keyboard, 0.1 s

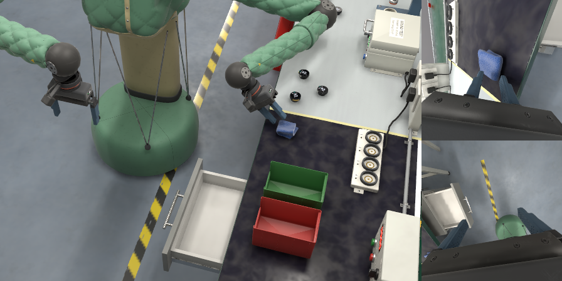R -367 1158 1117, 0 100 0, -96 0 27, 110. L 249 1379 1330, 67 70 -25, -65 72 24, 36. Camera 2172, 1 75 66, 100 -1 0

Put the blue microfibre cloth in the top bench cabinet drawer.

L> r7 i1 j4
